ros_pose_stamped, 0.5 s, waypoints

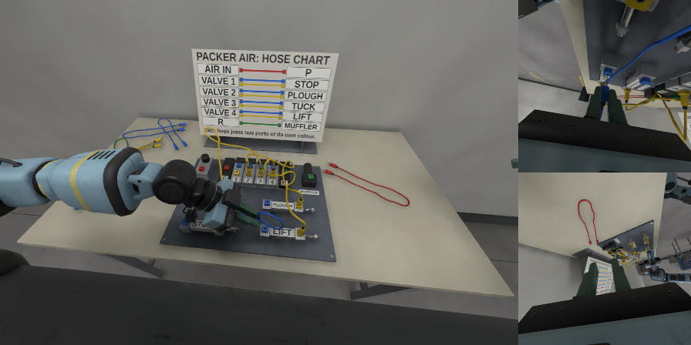R 464 -519 252, 26 70 -67, -94 34 0, 25. L 368 36 105, -2 -76 -65, 100 -1 -2, 12. Base. Head 5 50. Camera 175 7 521, 64 6 -76, 9 -100 0
right_pose: {position: {x: 0.4636, y: -0.5190, z: 0.2517}, orientation: {x: -0.524, y: 0.749, z: 0.231, w: 0.334}}
right_gripper: {position: 0.0251}
left_pose: {position: {x: 0.3679, y: 0.0358, z: 0.1047}, orientation: {x: 0.643, y: 0.641, z: -0.303, w: 0.288}}
left_gripper: {position: 0.0125}
base: {forward: 0.0000, left: 0.0000, turn_left: 0.000}
head: {pan: 0.094, tilt: 0.870}

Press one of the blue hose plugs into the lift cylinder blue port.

right_pose: {position: {x: 0.4639, y: -0.5189, z: 0.2514}, orientation: {x: -0.524, y: 0.749, z: 0.231, w: 0.334}}
left_pose: {position: {x: 0.3681, y: 0.0191, z: 0.0900}, orientation: {x: 0.643, y: 0.642, z: -0.303, w: 0.289}}
left_gripper: {position: 0.0002}
base: {forward: -0.0003, left: 0.0000, turn_left: 0.000}
